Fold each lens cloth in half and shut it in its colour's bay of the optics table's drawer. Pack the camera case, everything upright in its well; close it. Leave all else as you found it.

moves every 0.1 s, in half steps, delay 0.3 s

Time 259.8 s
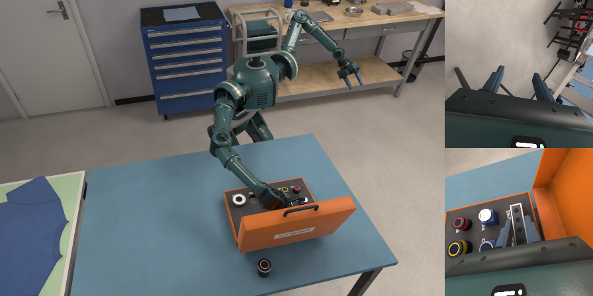C544 R577750414570570514520500402025e496704468 L693738622549571449550429450060e610663687

hold
R500500500500500500514
R500500500500500500511
hold
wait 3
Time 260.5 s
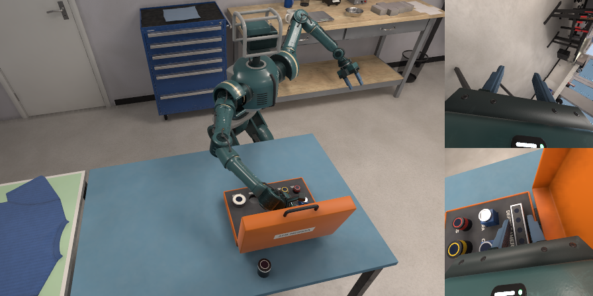C544 R577750414570570514520500402036e497704468 L693738622549571449550429450060e610663687

R500474498
R503448496
R502436498
R502444502
R500466502
hold
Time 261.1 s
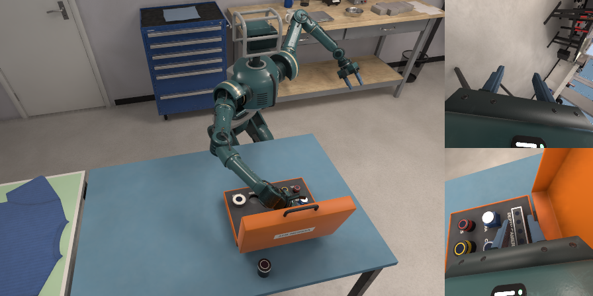C544 R577742413570570514520500402036e497701468 L693738622549571449550429450060e610663687

hold
R502500500
R500498502
R494490513500502500500e477486504
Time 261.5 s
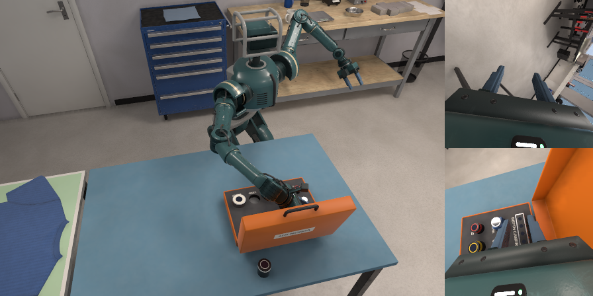C544 R577737414570570514520500402036e496699468 L693738622549571449550429450060e610663687

R485480528500504502500
R476466547500506502500
R472460558500508500500
R469460564502510500500
R466466567502510500500
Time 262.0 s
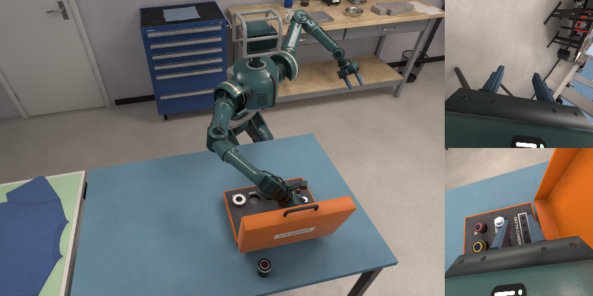C544 R575734418569571513518500402036e487696470 L693738622549571449550429450060e610663687

R467476572500512500500
R469484572500516500500
R469490572500518500500
R465494571502518500500
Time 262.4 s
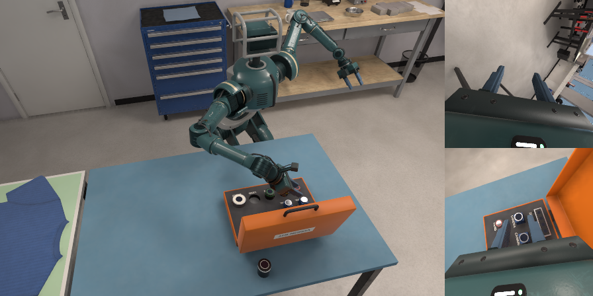C544 R569726430570571508511500401036e474695474 L693738622549571449550429450060e610663687

R464496571502516500500
R465498573502516500500
R467496573500516500500
R468494568500516500500
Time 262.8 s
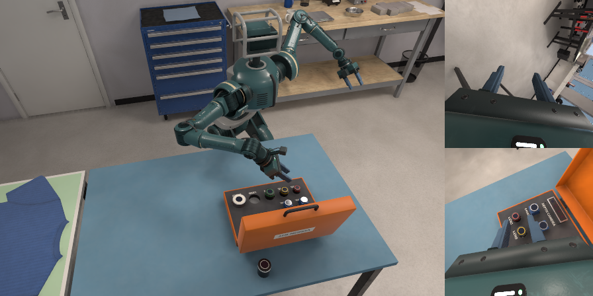C544 R561724447571571497496500400036e456701484 L693738622549571449550429450060e610663687

R477498549502512500500
R489502529502506500500
R498504514
R499502504500500500500
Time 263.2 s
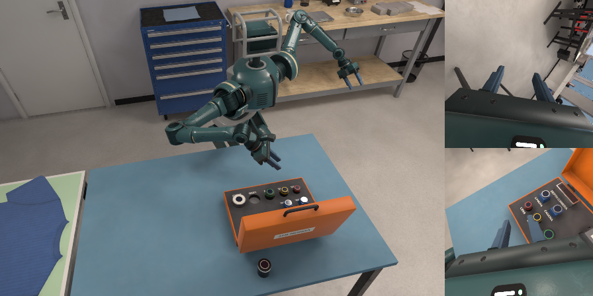C544 R554723462570571489484500401036e448707492 L693738622549571449550429450060e610663687

hold
hold
hold
L502498500500500498500
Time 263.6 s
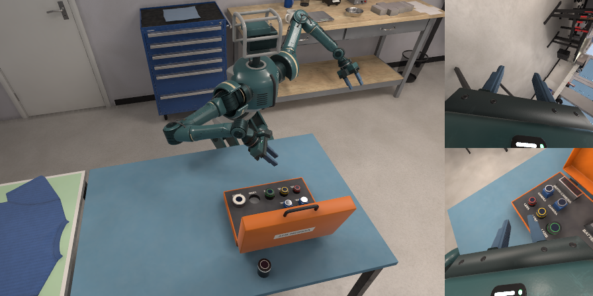C544 R554723464570571488483500402036e447708493 L693738622549571449550429450060e610663687

L504498499501500496500
L506496499499500494500
L510492500499502492500
L513490498500502490500e500514512
L517488495498502486500e502516513
L517484493497504481500e500516510
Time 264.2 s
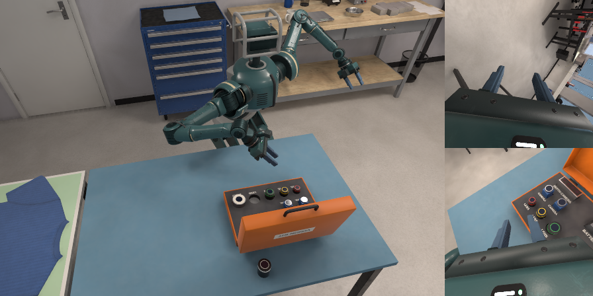C544 R554723464570571488483500402036e447708493 L694737622552569449547428450060e610664688

L517480493497504481500e498516510
L518476489497504479500e498520512
L521472485496506475500e500522512
L518468481495508473500e500522512
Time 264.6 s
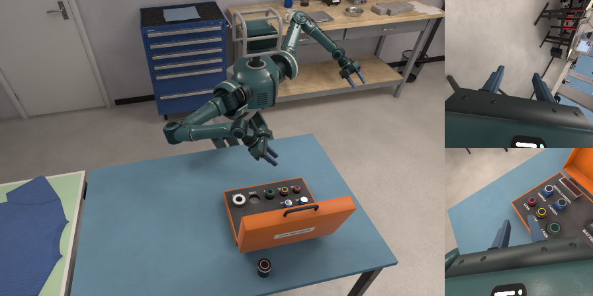C544 R554723464570571488483500402036e447707493 L698734621558562447537422450060e610667690

L516462476493510472500e502524513
L511458471493512470500e502526513
L507454469491516468500e502528513
L501450462491520468500e504532511
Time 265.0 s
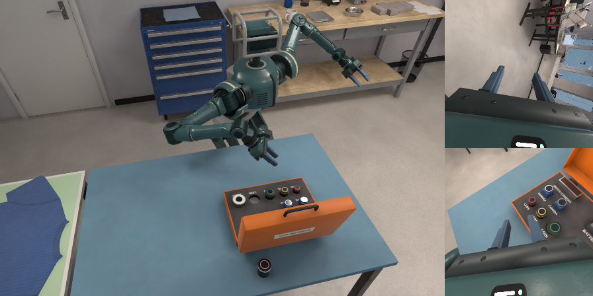C544 R554723464570571488483500402036e447707493 L701728617565549442520415451060e610672693

L495448459489520468500e504532511
L485450455489524468500e507534509
L476450451492526466500e507534509
L466450450492530466500e509534508
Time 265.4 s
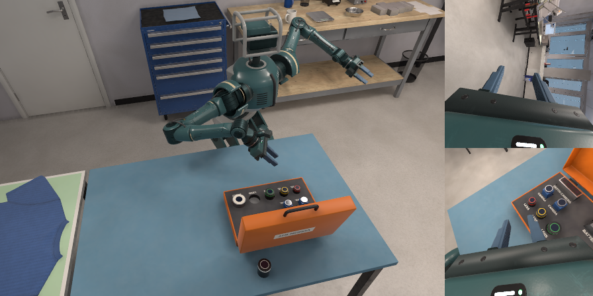C544 R554723464570571488483500402036e447708493 L702717610566530431494411456060e611678695

L458456448493534468500e511534506
L450462449495536469500e511534504
L442470447497538469500e514534502
L435476450501538470500e514532500
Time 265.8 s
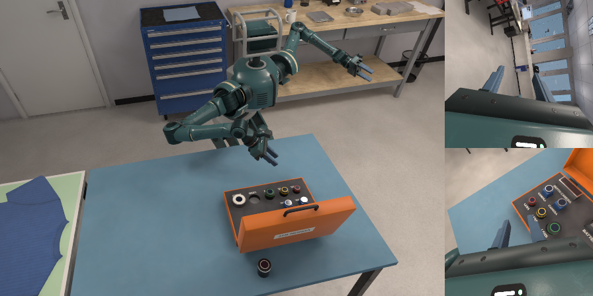C544 R554723464570571488483500402036e447707493 L696707599555509417464413466060e613686697

L433486454505538472500e514530500
L430498458509540473500e516530499
L431508464515538474500e517528497
L434518470519536475500e517526495
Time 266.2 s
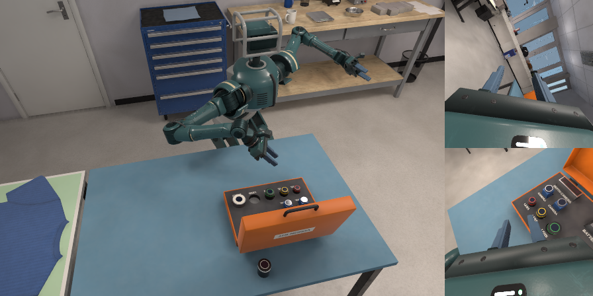C544 R554723464570571488483500402036e447707493 L683701589532499405439424480060e616693697

L439526475521534473500e517524495
L449534479524530476500e519524493
L458538487526526476500e520520491
Re502504498 L467542492528522476500e518518491
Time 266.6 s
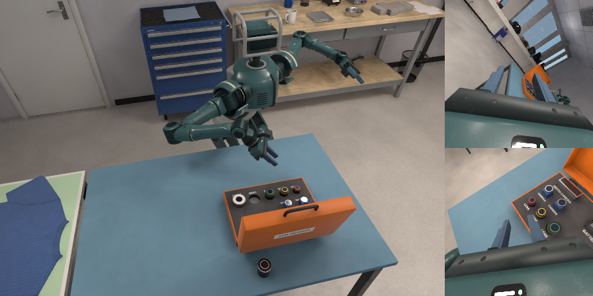C544 R554723464570571488483500402036e447707493 L668703582505506400422438492060e619698696

L476546496530518477500e520518491
L486546498530514477500e520516489
L497542504530510477500e518510491
Re500504502 L505540507530506479500e516510491
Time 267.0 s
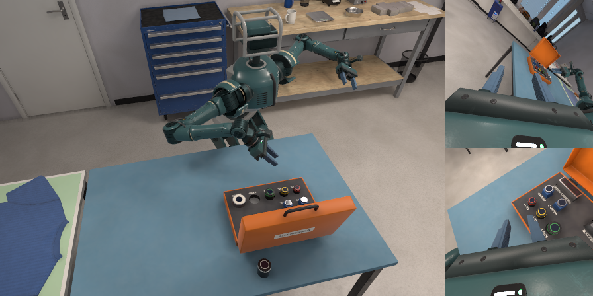C544 R554724464570571488483500402036e447708493 L659712579490526404411455497060e623703694

L513534508528502478500e516508491
Re500502502 L517532509526500478500e516506491
L521528510524498480500e514508490
L525520510521496481500e512506492
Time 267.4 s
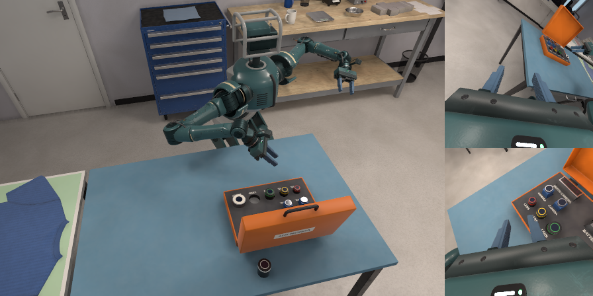C544 R554723464570571488483500402036e447708493 L659721580490548413405471495060e627705692

L525518510519494485500e510504491
L525512510517494485500e509502493
L523508510515494486500e507502493
L519506507512494490500e507502495
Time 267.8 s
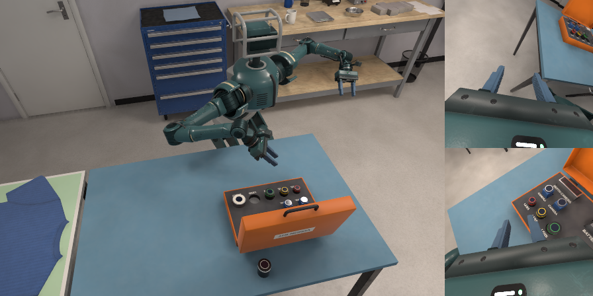C544 R554723464570571488483500402036e447709493 L664727582500563422402486489060e629706690

L517504507508496491500e505502495
L513504504505496493500
L508502503505498495500
hold
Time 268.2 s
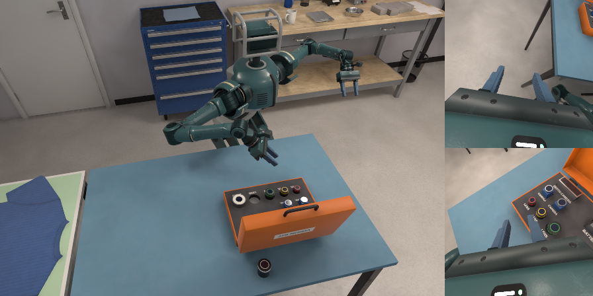C544 R554723464570571488483500402036e447708493 L668729584509570429401496484060e631707689

hold
L500500500
hold
B499501499
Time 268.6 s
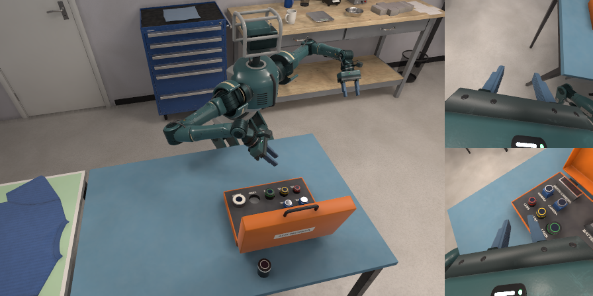C544 R554723464570571488483500402036e447708493 L670729585512571431401500483060e631707689

B499505497
B498510495
B497515492
B496520489
B496525486
B495529485
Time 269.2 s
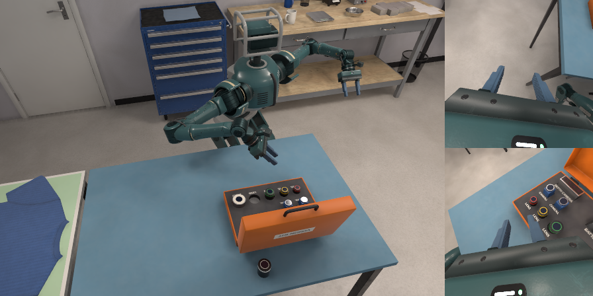C544 R554723467570571487481500402036e447708497 L672729586511571431401500484060e635706691

B494532483
B494535482
B494537480
B494537480
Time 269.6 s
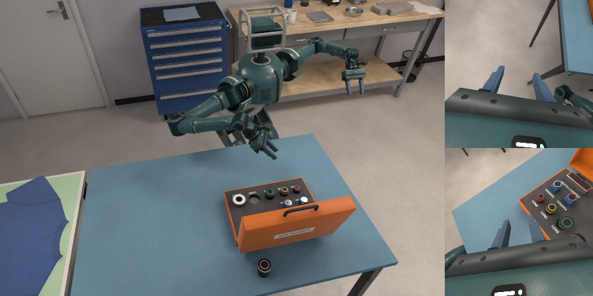C544 R555723476569571484477500403036e450708511 L678729590508571430401500489060e646706696

B493537480
B493536481
B494535481
B495532482
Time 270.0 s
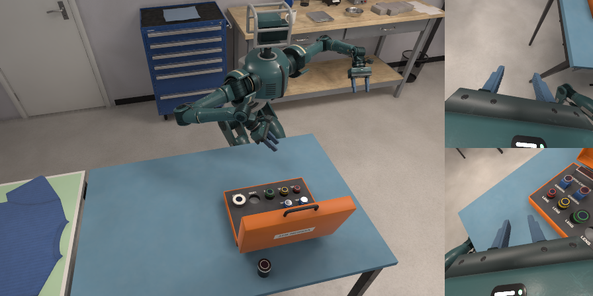C544 R557723488568571480471500404036e455708530 L687729594504571430400500495060e661706702

B495529484
B495526486
B496522489
B497517491
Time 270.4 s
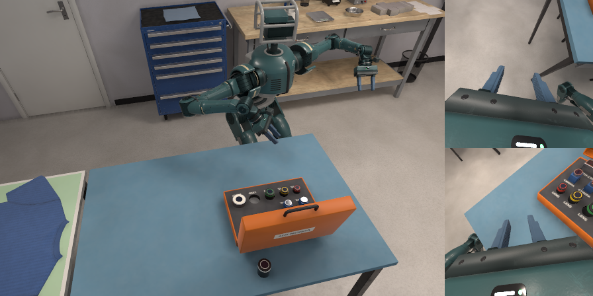C544 R560723499567571476466500406036e460708546 L695729598500571430400500500060e675706707

B498511494
B499506497
B500502498
B500502497
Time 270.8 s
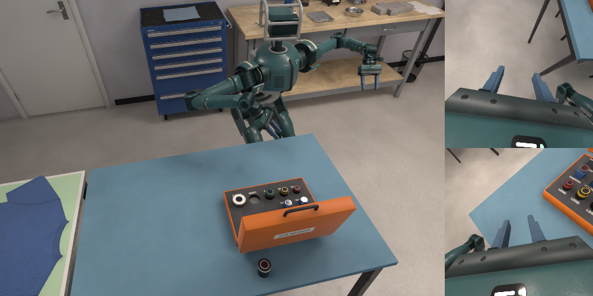C544 R562723505566571474464500407036e463708554 L700729600498571430400500503060e682707710

B501505494
B502509491
B503513487
B503516484
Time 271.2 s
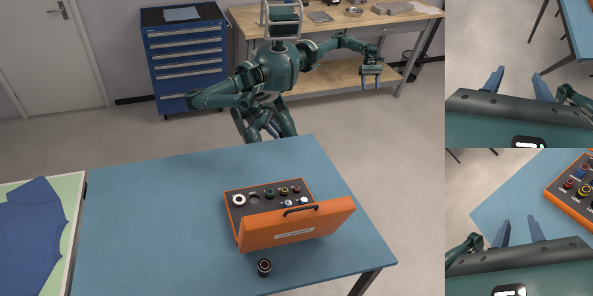C544 R561723505566571474463500407036e463708556 L700729599497571430400500504060e684707709

B503518480
B504521478
B505523475
B505526473
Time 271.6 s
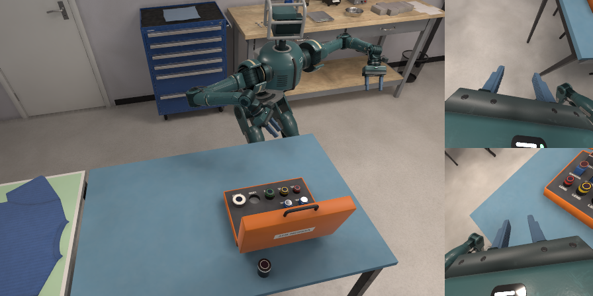C544 R561723508564571471458500409036e466708563 L704729596494571430400500509060e693706706

B506528470
B506530468
B507532465
B507534463
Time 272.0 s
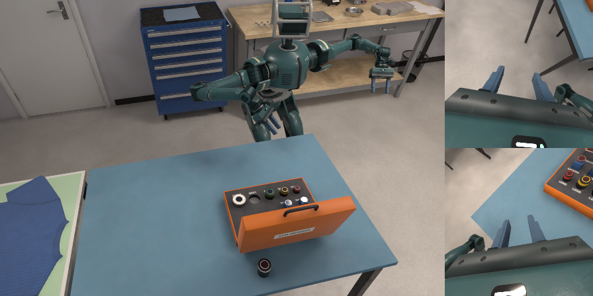C544 R561723514562571466451500413036e470708576 L711729589488571431401500517060e709706700

B508535462
B508536461
B508537459
B509539458
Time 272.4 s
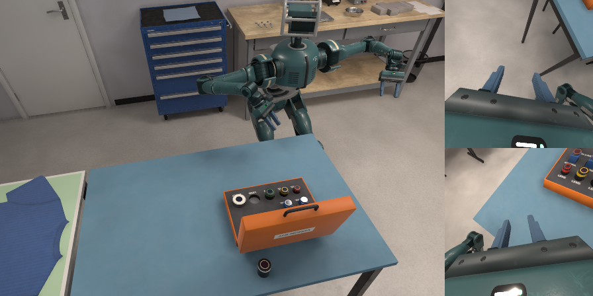C544 R562723520558571459442500419036e478708592 L719729579481571433404500527060e729706690

B509540458
B509540457
B509540457
B509539457
